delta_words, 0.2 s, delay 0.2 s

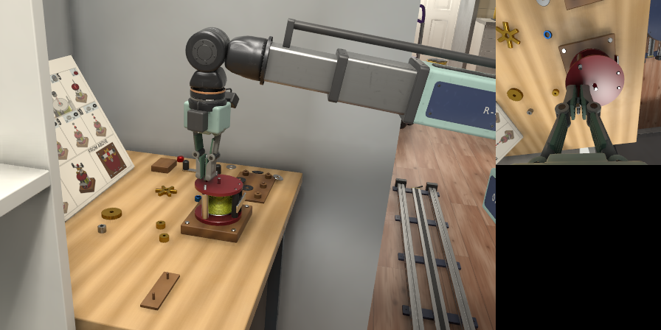R -64 356 873, -1 100 1, 92 1 -40, 7. Base. Camera 466, 2 36 93, 100 -4 0

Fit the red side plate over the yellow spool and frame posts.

R down 2 tipaway 0 close 7 B500500500
